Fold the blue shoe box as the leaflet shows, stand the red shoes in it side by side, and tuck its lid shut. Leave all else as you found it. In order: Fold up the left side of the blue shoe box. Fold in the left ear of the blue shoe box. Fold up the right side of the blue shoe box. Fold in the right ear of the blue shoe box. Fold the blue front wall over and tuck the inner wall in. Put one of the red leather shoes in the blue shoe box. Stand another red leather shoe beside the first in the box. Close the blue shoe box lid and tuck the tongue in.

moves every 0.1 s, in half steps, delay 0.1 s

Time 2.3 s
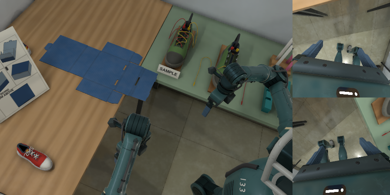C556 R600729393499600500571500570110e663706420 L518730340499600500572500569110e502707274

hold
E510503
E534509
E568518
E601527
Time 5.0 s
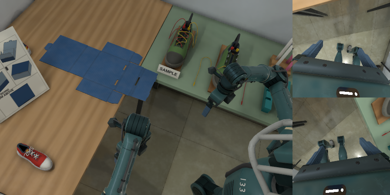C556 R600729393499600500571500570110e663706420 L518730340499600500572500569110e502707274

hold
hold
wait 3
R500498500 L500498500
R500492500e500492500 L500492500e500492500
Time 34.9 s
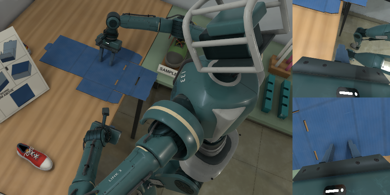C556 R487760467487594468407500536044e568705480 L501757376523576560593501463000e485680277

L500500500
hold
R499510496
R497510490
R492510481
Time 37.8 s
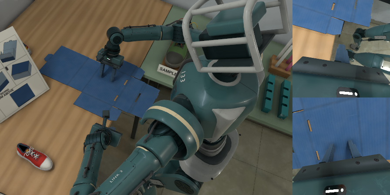C556 R490760443487594468407500537044e570711478 L501757376524576561593501462000e485679277

R518508488
R521508488
R521508488
R521508488
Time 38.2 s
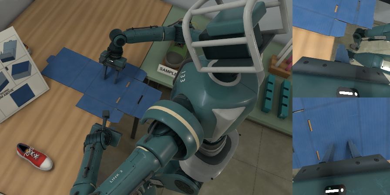C556 R494760441487594468407500536044e573712479 L501757376524576561593501462000e485679277

R522508489
R524508491
R524506491
R523506494
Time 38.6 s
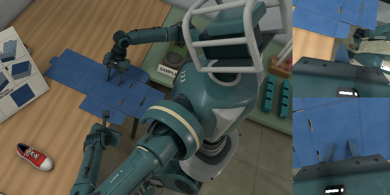C556 R498760439487594468407500537044e576713481 L501757376524576561593501462000e485679277

R526506494
R525506495
R516506497
R507508499
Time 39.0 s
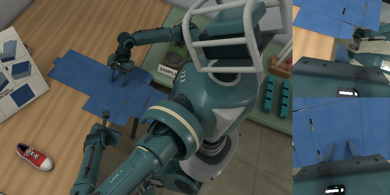C556 R502760438487594468407500537044e579714482 L501757376524576561593501462000e485679277

hold
hold
hold
Re499490506
Re496468517
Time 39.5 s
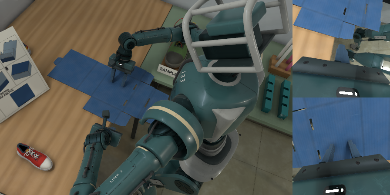C556 R502760438487594468407500537044e579713483 L501757376524576561593501462000e485679277

R503506500e492450525
Re489444525
Re487444521
Re486442517
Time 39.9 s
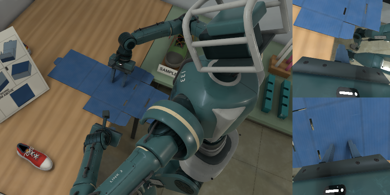C556 R502760438487594467407500537044e577702487 L501757376524576561593500462000e485680277

Re485442513
Re482440510
Re481444505
hold
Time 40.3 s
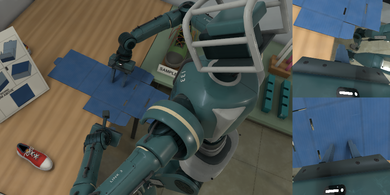C556 R502760438487594467407500537044e573689490 L501757376524576561593501462000e485679277

Re496484501
hold
hold
hold
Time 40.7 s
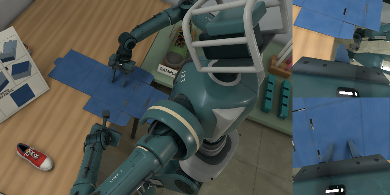C556 R502760438487594467407500537044e573687490 L501757376524576561593501462000e485679277

hold
R503508500
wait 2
R504508499
R509508498
R513508497
R515508496
R515508496
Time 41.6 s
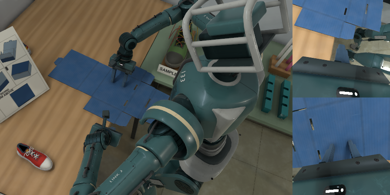C556 R504760437487594468407500537043e574687490 L501757376524576561593501462000e485679277

R513508494
R513508494
R513508494
R515508496
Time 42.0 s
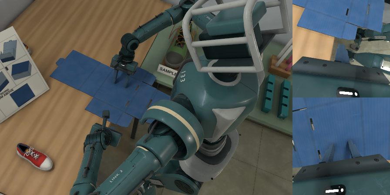C556 R506760436487594468407500537044e575687491 L501757376524576561593501462000e485679277

R515508496
R512508495
hold
hold
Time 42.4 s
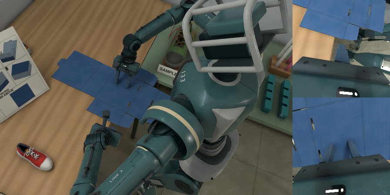C556 R508760436487594468407500537044e576687491 L501757376524576561593501462000e485679277

R504506499
hold
hold
hold
L499524508500502500500
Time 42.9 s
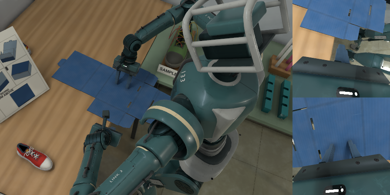C556 R508760436487594468407500537044e576687491 L501757376524576561593500462000e485679277

L500548516500506500500
R503508500 L501550520499508498500
L502536519500508500500
L505520519500506500500
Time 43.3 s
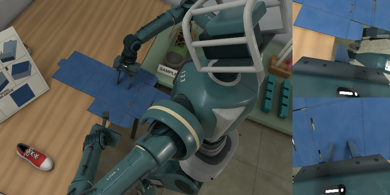C556 R508760436487594468407500537044e576687491 L501765379527576559591500459000e481687283

L505510519498504501500
L507504521
L508500519500502500500
L507494512
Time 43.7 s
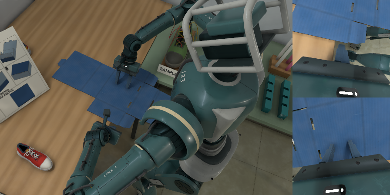C556 R508760436487594468407500537044e576687491 L502767384528576558590500456000e479690286

L502490506
L503488503
L503486503
L503484503
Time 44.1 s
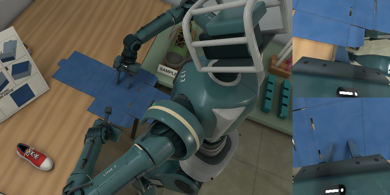C556 R508760436487594468407500536044e576687491 L503766385529576558590500456000e479690286

L502482506
L502482506
L502482509
L502482512
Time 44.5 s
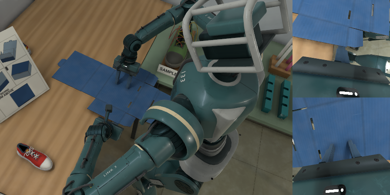C556 R508760436487594468407500536044e576687491 L503762385529576558590500456000e479689286

L504480515
L506480516
L505480519e490498510
L508480519
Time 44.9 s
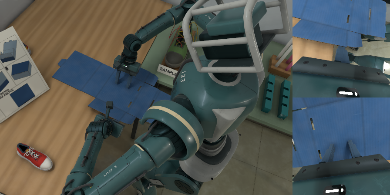C556 R508760436487594468407500536044e576687491 L504758387529576558590500456000e478688287

L509480521
R500506497 L509484521
L507486521
L504486520
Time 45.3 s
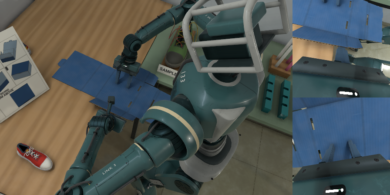C556 R508760436487594468407500536044e576687491 L505755390529576558590500456000e476689289

L504486520
L505488519
R500508497 L505490519
L505492519
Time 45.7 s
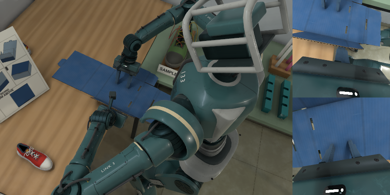C556 R508760436487594468407500536044e576687491 L506752394529576558590500456000e475691292

R500506497 L507492521
L507494521
L507494521
L504496520
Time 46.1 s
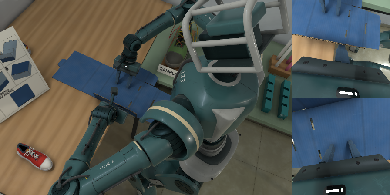C556 R508760436487594468407500536044e576687491 L507751398529576558590500456000e473692296

L502498519
L504500517
L503502516
L503502513
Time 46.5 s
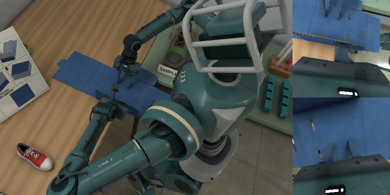C556 R508760436487594468407500536044e576687491 L508751401529576558590500456000e472694299

L500502510
hold
R499508498 L498502504
hold
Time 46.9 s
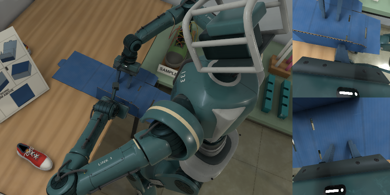C556 R508760436487594468407500536044e576687491 L508751402529576558590500455000e471695300

R499506498
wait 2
L495500494
L493500485
L493502479
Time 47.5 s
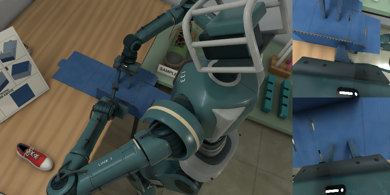C556 R508760436488594468407500536044e576687491 L507751401529576558590500455000e472694298

L497502477
L499502477
L499504477
L501506479
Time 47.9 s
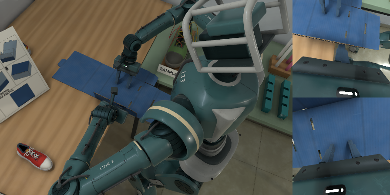C556 R508760436488594468407500536044e576687491 L507751396529576558590500456000e474691293

L502508477
hold
hold
hold
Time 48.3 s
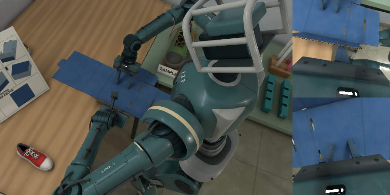C556 R508760436487594468407500536044e576687491 L507752393529576558590500456000e476690291

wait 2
L502498509500498500500
L504494517500496500500
L501492523
L496494527
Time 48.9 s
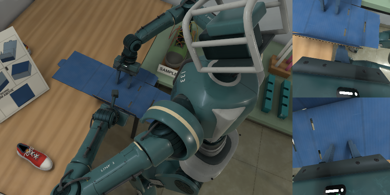C556 R508760436487594468407500536044e576687491 L508751396528576559590500457000e474692293

L493496529
L491498530
L491500530
L494502531
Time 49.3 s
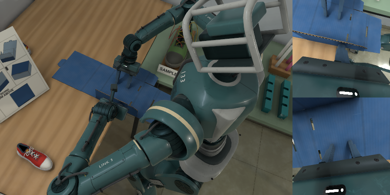C556 R508760436487594468407500536044e576687491 L506751402528576559590500457000e472694299

L494504528
L492506528
L492508525
L493510524e493504524
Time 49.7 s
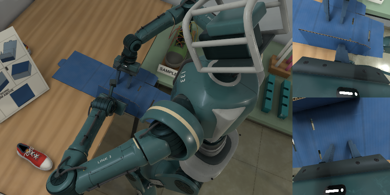C556 R508760436487594468407500537044e576687491 L505752407528576558590500457000e470697304

L495510519498500501500
L496510517497500503500
R502508499 L497510513489500506500
L496508511482498510500
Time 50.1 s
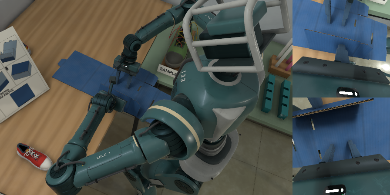C556 R508760436487594468407500537044e576687491 L505753410527579556590500456000e469698309

L498508507482498510500
L499506506487500506500
L500504503493500504500
hold
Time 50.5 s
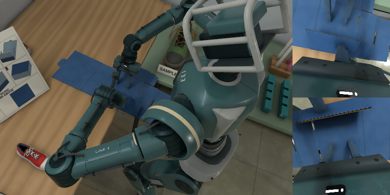C556 R508760436487594468407500537044e576687491 L505754411523585547590500457000e467698316

hold
hold
hold
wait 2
L496502498507500496500
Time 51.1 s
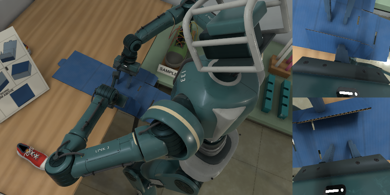C556 R508760436487594468407500537044e576687491 L505754411523585547590500457000e467698316

L496498495516502492500
L497496490520502489500
L500494484516500492500
L502494480509500495500
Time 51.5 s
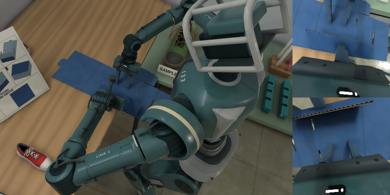C556 R508760436487594468407500537044e576687491 L504753410528577557590500456000e469697307

L502492477
L504494476
L505496475500500500500
L506498472
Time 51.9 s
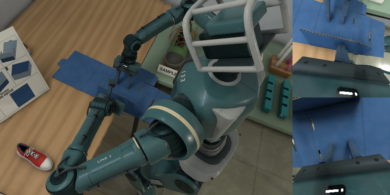C556 R508760436487594468407500536044e576687491 L505751405528576558590500456000e471695302

L507498471
L510500471
L510502474
L510502474
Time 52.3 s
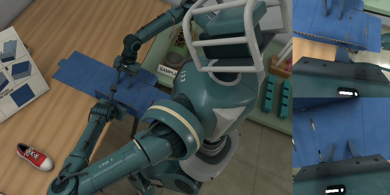C556 R508760436487594468407500536044e576687491 L507751399528576558590500456000e473693296

L508502478
L505502488
hold
hold
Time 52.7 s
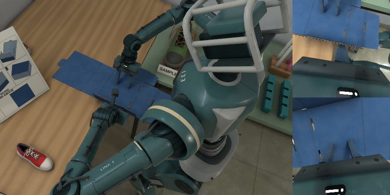C556 R508760436487594468407500536044e576687491 L508752396528576558590500456000e474691293

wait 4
L499502496
L495506491
L494508487
L494510487
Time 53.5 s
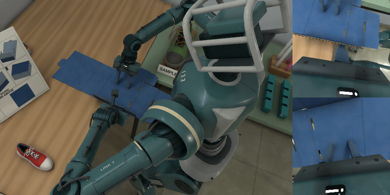C556 R508760436487594468407500536044e576687491 L507752394528576558590500456000e475691292

L495508488
L496506493
hold
L499502498
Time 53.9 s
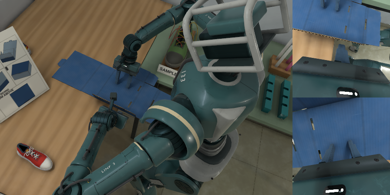C556 R508760436487594468407500536044e576687491 L507754392528576558590500456000e476690290

hold
hold
hold
L491496508
L481492515
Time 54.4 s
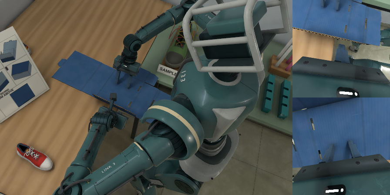C556 R508760436487594468407500536044e576687491 L506753393528576558590500456000e476690290

L472488523
L466486528
L467486530
L473488530
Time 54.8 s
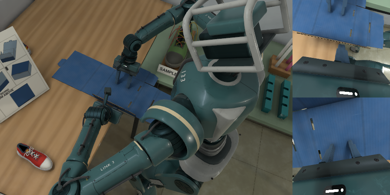C556 R508760436487594468407500536044e576687491 L500751398528576558590500456000e474690294

L484490531
L497492531
L507496531
R502506499 L511500530
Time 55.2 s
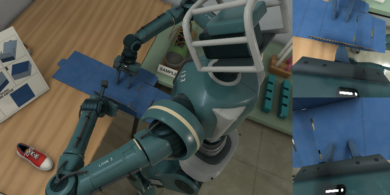C556 R508760436487594468407500536044e576687491 L498749404528576558590500456000e471693300

L513506528
R502508499 L512508527e489510530
L510510525497498503500
L510512525493498504500
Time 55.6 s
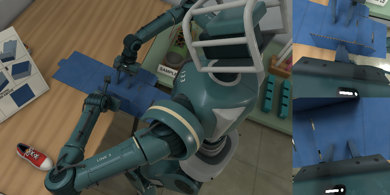C556 R508760436487594468407500536044e576687491 L501750410527577558590500457000e469695306

R502506499 L511514522487500506500
L510514518484500508500
L508514516484500508500
L507514512485500507500
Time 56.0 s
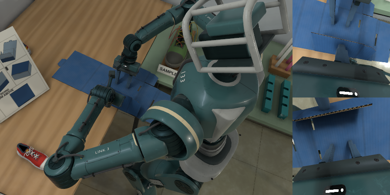C556 R508760436487594468407500536044e576687491 L502753414523584549590500457000e466698317

R502508499 L504508507
hold
L503504503500502500500
hold
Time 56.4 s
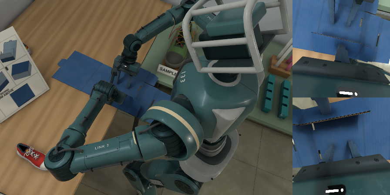C556 R508760436487594468407500536044e576687491 L503754414522586546590501457000e466698320

hold
L503504503
L502506506497500500500
L504508507494500502500
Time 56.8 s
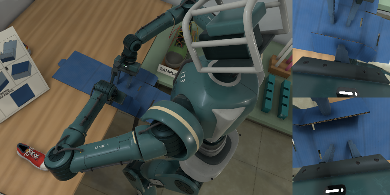C556 R508760436487594468407500536044e576687491 L503754415521587545590500456000e466698321

L505510509491500505500
L505514509491500505500
L498500501500500500500
L499498498502500499500
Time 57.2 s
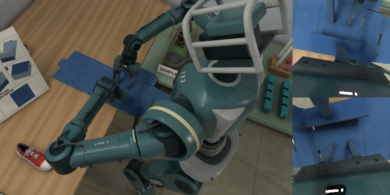C556 R508760436487594468407500536044e576687491 L503754415519589541590501456000e465698324

hold
hold
hold
hold
L500500497507502496500
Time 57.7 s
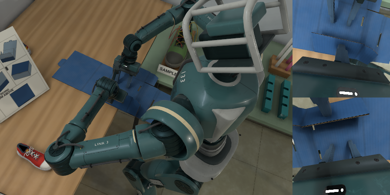C556 R508760436487594468407500536044e576687491 L503754415519589541590501457000e465698324

L498496494516502492500
L495492488520500489500
L494490484520500489500
L496486480518500490500
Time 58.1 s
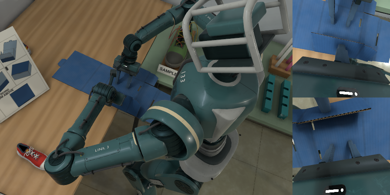C556 R508760436487594468407500536044e576687491 L502753413525582552590500456000e467698314

L497486477515500493500
L498488473509500495500
L499490467
L502494465
